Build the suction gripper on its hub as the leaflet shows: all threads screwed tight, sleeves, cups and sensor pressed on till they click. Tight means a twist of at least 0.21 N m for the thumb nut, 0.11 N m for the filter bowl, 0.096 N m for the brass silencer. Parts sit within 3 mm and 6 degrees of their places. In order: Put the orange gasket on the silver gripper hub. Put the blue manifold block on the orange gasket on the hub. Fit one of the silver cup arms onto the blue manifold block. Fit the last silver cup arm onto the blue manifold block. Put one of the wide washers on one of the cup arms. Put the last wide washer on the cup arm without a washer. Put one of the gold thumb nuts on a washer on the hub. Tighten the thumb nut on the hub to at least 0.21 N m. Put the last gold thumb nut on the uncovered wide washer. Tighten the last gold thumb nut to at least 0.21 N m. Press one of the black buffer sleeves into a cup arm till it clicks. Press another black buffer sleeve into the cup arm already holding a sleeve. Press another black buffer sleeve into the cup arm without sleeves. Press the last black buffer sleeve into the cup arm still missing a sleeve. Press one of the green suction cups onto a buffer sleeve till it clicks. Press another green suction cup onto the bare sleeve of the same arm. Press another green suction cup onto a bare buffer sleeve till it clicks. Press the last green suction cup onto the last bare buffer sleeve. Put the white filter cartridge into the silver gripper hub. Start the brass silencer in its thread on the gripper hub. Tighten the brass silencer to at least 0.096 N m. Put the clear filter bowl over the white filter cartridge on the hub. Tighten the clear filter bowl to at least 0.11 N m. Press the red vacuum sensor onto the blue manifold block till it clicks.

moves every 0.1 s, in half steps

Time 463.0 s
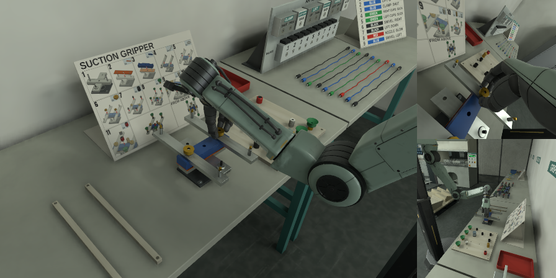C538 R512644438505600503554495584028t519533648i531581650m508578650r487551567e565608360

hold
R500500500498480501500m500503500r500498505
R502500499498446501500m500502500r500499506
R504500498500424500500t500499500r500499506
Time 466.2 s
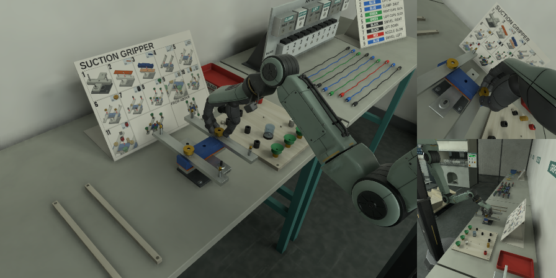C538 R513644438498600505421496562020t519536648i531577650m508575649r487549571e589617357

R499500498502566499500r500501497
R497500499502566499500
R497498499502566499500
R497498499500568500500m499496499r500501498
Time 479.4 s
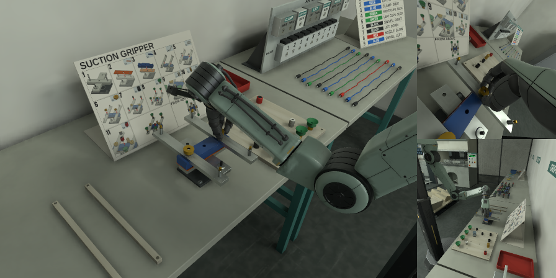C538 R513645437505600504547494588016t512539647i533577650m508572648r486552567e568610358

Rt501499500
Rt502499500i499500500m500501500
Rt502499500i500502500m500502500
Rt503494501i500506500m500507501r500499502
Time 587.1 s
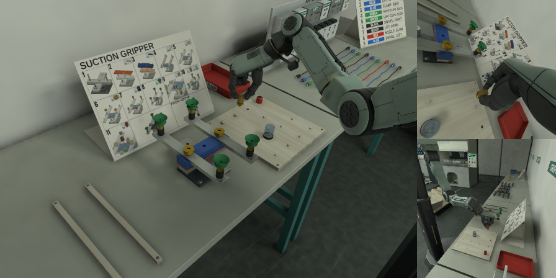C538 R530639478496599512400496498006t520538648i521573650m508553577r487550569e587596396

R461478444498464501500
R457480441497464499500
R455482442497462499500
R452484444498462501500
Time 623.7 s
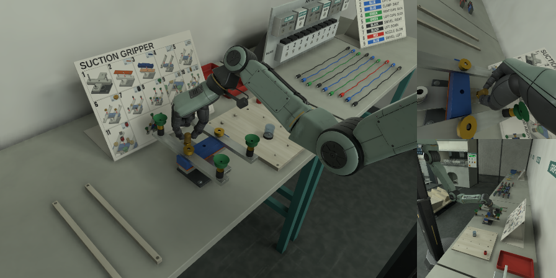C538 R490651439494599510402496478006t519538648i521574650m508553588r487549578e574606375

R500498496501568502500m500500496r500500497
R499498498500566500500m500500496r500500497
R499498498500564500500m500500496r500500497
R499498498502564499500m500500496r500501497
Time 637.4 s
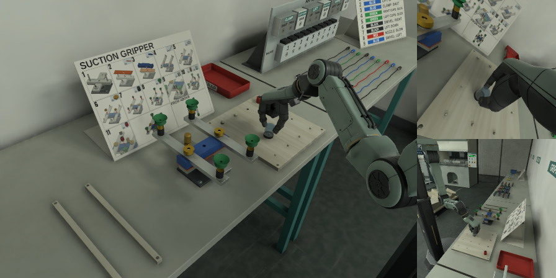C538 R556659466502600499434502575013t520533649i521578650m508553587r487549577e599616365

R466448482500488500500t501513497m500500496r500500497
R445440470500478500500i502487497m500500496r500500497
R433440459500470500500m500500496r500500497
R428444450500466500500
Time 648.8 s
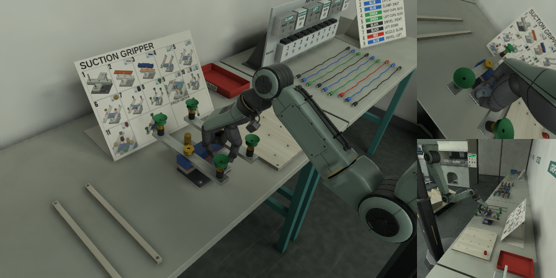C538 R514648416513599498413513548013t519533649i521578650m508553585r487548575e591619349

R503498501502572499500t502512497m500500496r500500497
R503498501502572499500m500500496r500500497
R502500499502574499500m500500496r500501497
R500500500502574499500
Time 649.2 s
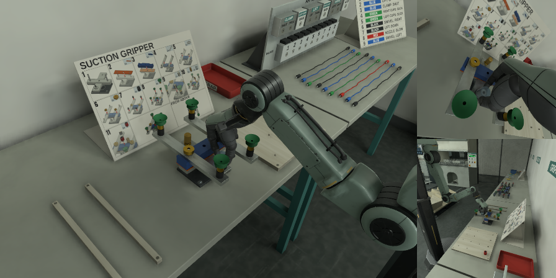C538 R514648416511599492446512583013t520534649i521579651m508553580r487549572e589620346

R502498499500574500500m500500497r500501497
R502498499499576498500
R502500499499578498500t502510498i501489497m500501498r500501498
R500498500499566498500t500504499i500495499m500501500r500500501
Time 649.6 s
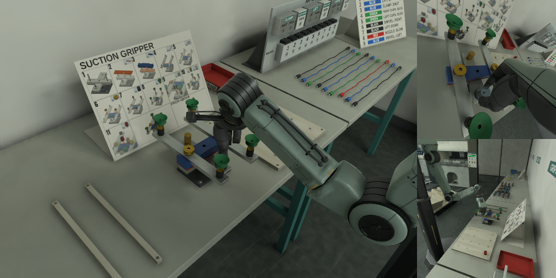C538 R514648415503599488508512599013t520534648i521579650m508553577r487550569e582618348

R500498500499548498500t500499500i500501500m500500501
R502498499499528498500
Ri500501500m500499501
Rt500499500
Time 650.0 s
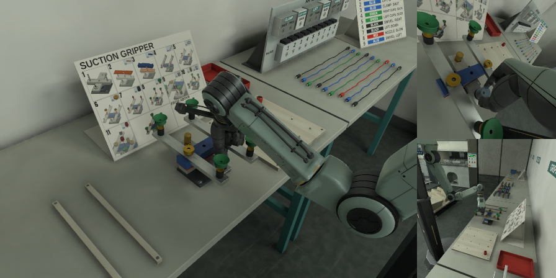C538 R514648415501599487531512594016t519532649i521580651m508553578r487550570e578616350

R500500500t500498500i500502500
Rt501496500i500504500
R500500500500496500500
R498500501500468500500t500499500m500500505r500499504
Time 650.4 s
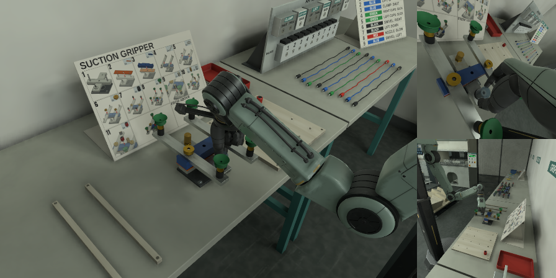C538 R514648416501599487527512596021t520528649i521584651m508553578r487550570e578616350

R498500501500436500500i499500500m500500507r500499506
R499500498500422500500i499499499m500500507r500499507
R501500497500422500500m499500506r500500505
R499500498501424502500m499499504r500500504
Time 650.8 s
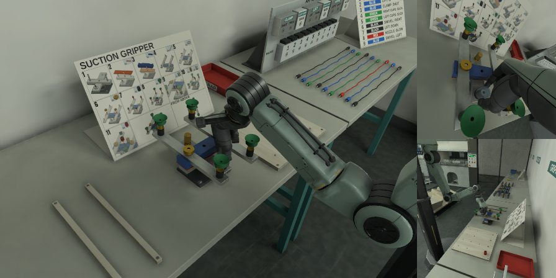C538 R514648415509599489478512597020t520529649i520584650m508552586r487548577e586619347

R497500499499426503500m500500503
R499500498498426501500m500500502
R499498498501428502500
R499500498501428502500
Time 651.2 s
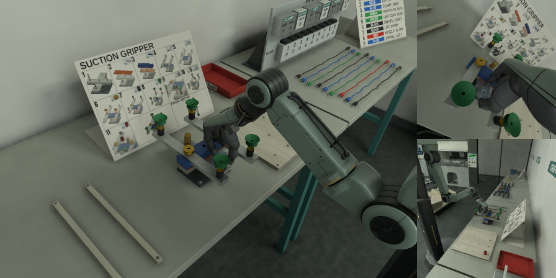C538 R514648415513599496425512565020t519529649i520584650m508552589r487549579e590620347

R499500498498426501500
R499500498498426501500
R500498500499426503500
R502500499498426501500
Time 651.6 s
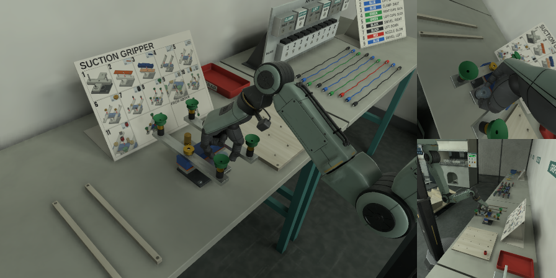C538 R514648415513599504402512514020t519529649i520584650m508552589r487549579e590619352

R501500497498424501500
R499500498498434501500t500504500i500497500
R500498500500454500500t500508500i501493500
R500498500499498498500t500510500i501490500
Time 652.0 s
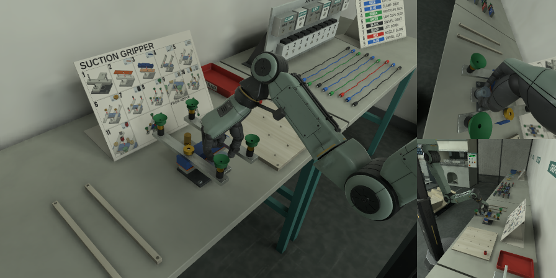C538 R514648416510599509404512475014t520533649i520580650m508552589r487549579e586616359

R500500500497546499500t500501500i500498500
R500500500500572500500t500504499i500497499m500501499r500500499
R500500500500578500500t502509497i501494498m500500496r500500496
R500500500500576500500t502511497i501491497
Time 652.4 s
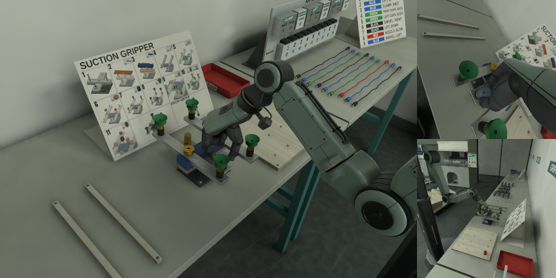C538 R514648415513599502403512519014t519533649i520580650m508553588r487549578e589618353

R501500502502576499500m500500496r500500496
R499500503502574499500t502512497i502488497m500500496r500500497
R500498500503572501500i501489498m500500496r500500497
R500498500503572501500m500500496r500500497
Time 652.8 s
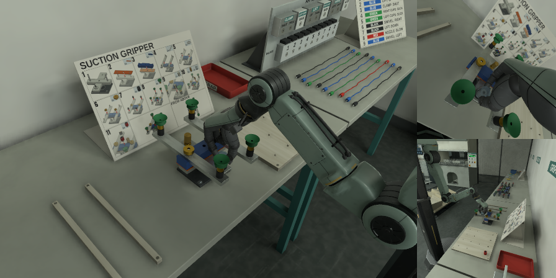C538 R514648415511599494433512573012t520534648i520580650m508552582r487549573e591620347

R500500500502572499500m500500496r500501497
R501500502499574498500
R501500502499576498500m500500497r500501497
R500498500501576497500
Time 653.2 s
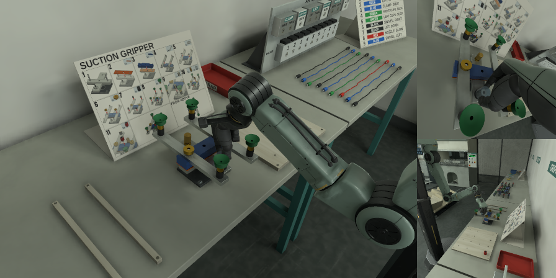C538 R514649415507599489483512598012t520534649i520579650m508552578r487550570e587619346

R500500500501578497500m500501498r500501498
R501500502500570500500t500506499i501494499m500501500
R500498500499552498500t501500500i500499500m500500501r500500501
R500498500499512498500t500499500i500501500
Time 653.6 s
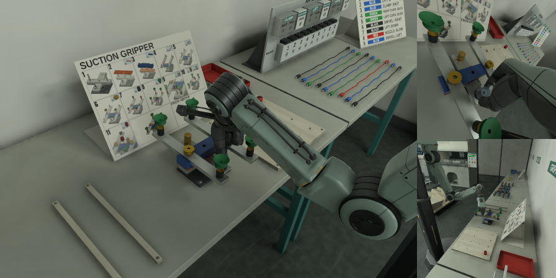C538 R514648415501599488527512596014t520533649i520580650m508553577r487550569e579617349

R500500500499460498500i500501500
R500500500499428498500t501500500i500501500
R499498498500420500500t500499500i500501500
R499500498498422501500t500498500i500502500
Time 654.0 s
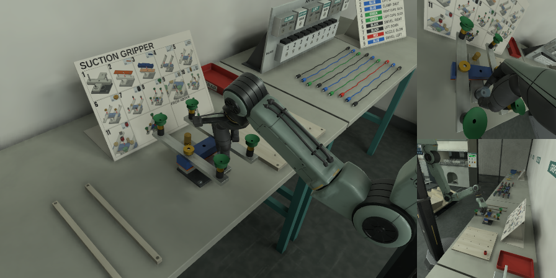C538 R514648415508599489484512598016t520532649i520581650m508553578r487550570e585619347

R499500498498424501500t500497500i500502500
R497500499501426502500t500498500
R499500498501428502500m500499503r500499503
R501500497499428503500m500499507r500499506
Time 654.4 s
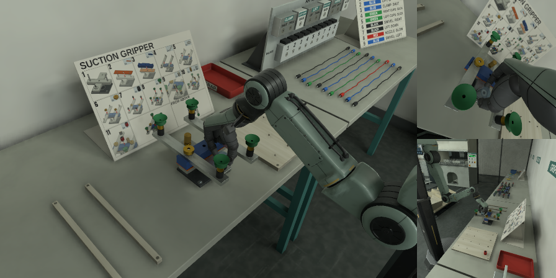C538 R514648415513599496429512569019t520529649i520583650m508552579r487549571e590620346

R502500499498428501500m500500507r500499507
R500500500500428500500m500500504r500499506
R500500500498428501500t499500500m500500503r500500504
R499500498498428501500m500500503
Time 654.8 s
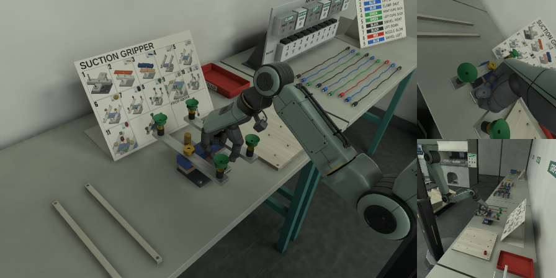C538 R514648415513599503403512521019t520529649i520584650m508552586r487549578e590619351

R501500497498424501500
R502500499498428501500t500503500i500497500m500501503r500500501
R500500500498444501500t500507500i500493500
Rt500506500
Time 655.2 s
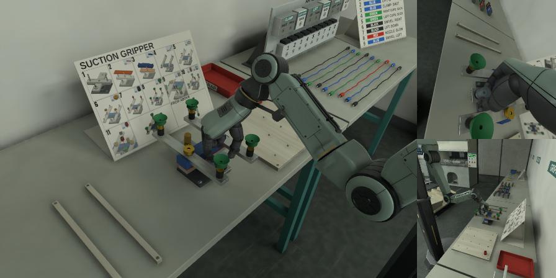C538 R514648415510599508404512475015t520532649i520581651m508552589r487549580e586616359

R500500500499524498500t500501500i500497500
R500500500499562498500t500505498i501495498
R500500500500576500500t501509497i502491497m500500497r500500497
R501500502501578502500t502513497i502488497m500500496r500500496
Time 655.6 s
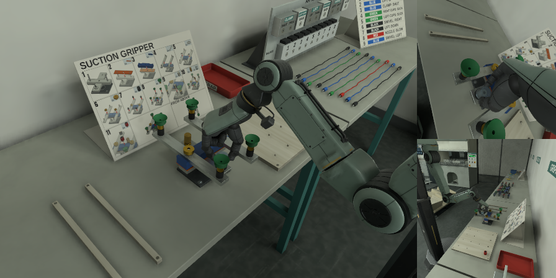C538 R514649415513599502403512519013t519533648i521579650m508553588r487549578e589618354

R501498502501576502500t502511497
R500498500502574499500m500500496r500500497
R500498500502572499500m500500496r500500497
R501498502502572499500m500500496r500500497
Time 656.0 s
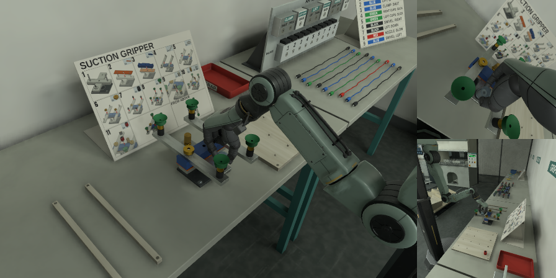C538 R514649416512599495427512568013t519534648i521579650m508553582r487549574e591620347

R501498502502574499500t502511498m500500496r500500497
R502498499500574500500m500500496r500501497
R502498499500574500500
R501498502501576497500m500501497r500501497
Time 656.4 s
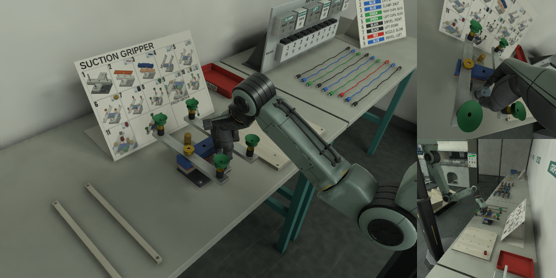C538 R514649416507599490475512596013t519534649i521579650m508553578r487550570e588619346

R501498502501578497500
R502498499499576498500t502508498i501492498
R502498499499562498500t500503499i500497499m500499501r500500501
R500498500499544498500t500499500i500501500
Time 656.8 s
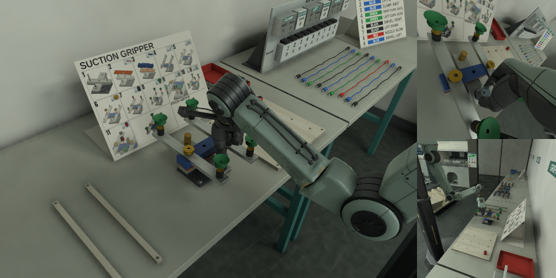C538 R514649416501599487525512596014t519533649i521579650m509553577r487550569e580617349

R500498500499522498500
Ri500501500r500500501
Rt501499500i500501500
R500498500500500500500t501497500i500503500
Rt501496500
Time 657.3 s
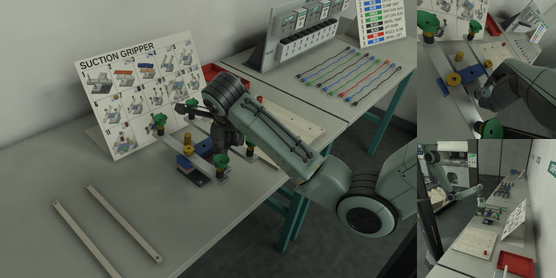C538 R514648415501599487531512594017t519531649i521581650m509553578r487550570e577616350

R500500500500494500500t500498500m500500501
R500500500500464500500i499501500m500500506r500499504
R499500498500434500500m500500507r500499506
R499500498500422500500i499500500m499500507r500499507
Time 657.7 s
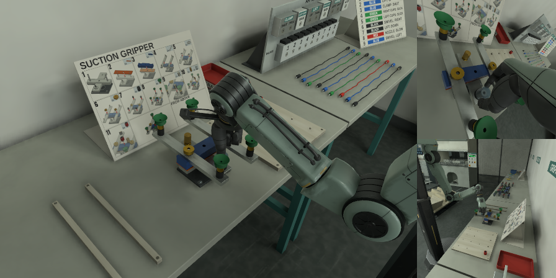C538 R514648416505599488506512599020t519529649i520584650m509552583r487549574e582618348

R499500498500422500500m499500506r500499505
R499500498501424502500m500499504
R499500498499426503500m500500503r500500502
R499500498499428503500
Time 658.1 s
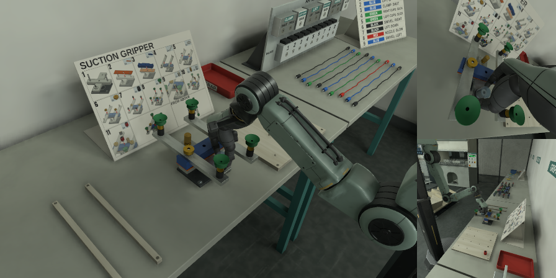C538 R514648415511599491456512589020t519529649i520584650m508552588r487548579e589620346

R500500500501428502500
R499500498500428500500
R499500498498428501500
R499500498498428501500
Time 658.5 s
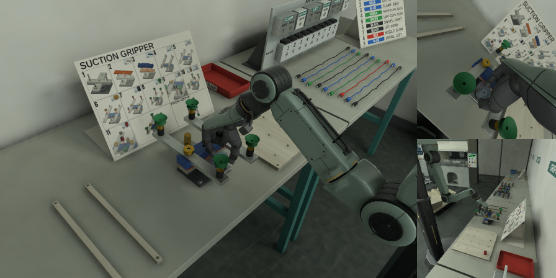C538 R514648415514599498416513553020t519529649i520584650m508552589r487548580e591619349

R500500500498428501500
R502500499498426501500
R501500497498424501500t500501500i500498500
R499500498498436501500t500504500i500494500
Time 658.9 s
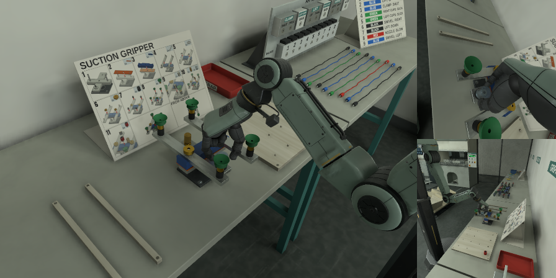C538 R514649415512599507401512492020t519529649i520584650m508552589r487548580e588617356

R500498500498454501500t500508500i501494500
R500500500500498500500t500510500i501493500
R500500500499548498500t500501499i501497499
R500500500500572500500t500504498i501492498m500500499r500500499
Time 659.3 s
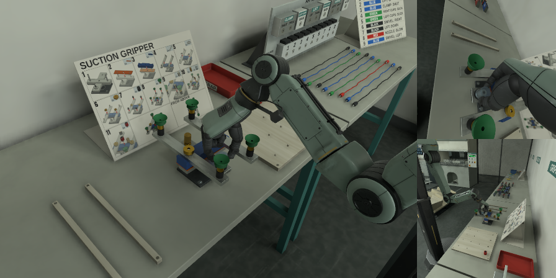C538 R514648415512599506401512490014t519533649i521580651m508552589r487548580e587617357

R500500500500576500500t501508497i501488496m500500496r500500496
R501500502500576500500t502511497i501487496
R501500502500576500500m500500496r500500496
R503498501502574499500i502488497m500500496r500500497
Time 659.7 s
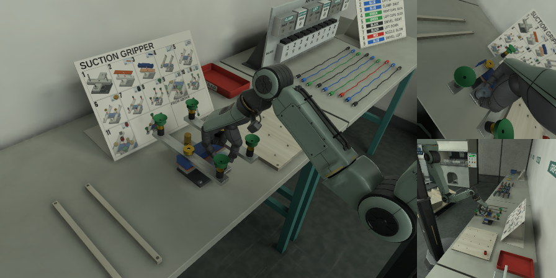C538 R514649416513599498412512545013t519533648i520578650m508552585r487549576e591619349

R502498499502572499500m500500496r500500497
R502498499502574499500m500500496r500500497
R502498499502574499500m500500496r500501497
R502498499502574499500
